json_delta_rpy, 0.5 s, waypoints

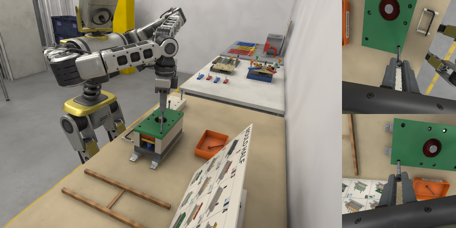R 500 -170 1090, 0 0 -100, -40 92 0, 11. L 393 -1 1091, -1 0 -100, -100 -10 1, 11. Base. Camera 832 -778 1436, -39 79 -47, 88 47 6

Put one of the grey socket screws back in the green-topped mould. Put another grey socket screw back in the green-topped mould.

{"right": {"position": {"x": 0.0, "y": -0.3, "z": -12.4}, "grip": 0.00}, "left": {"position": {"x": 0.1, "y": -0.1, "z": -12.9}, "rotation": {"roll": 0.0, "pitch": 0.0, "yaw": 0.1}, "grip": 0.00}, "base": {"forward": -0.1, "left": 0.1, "turn_left": 0.0}}
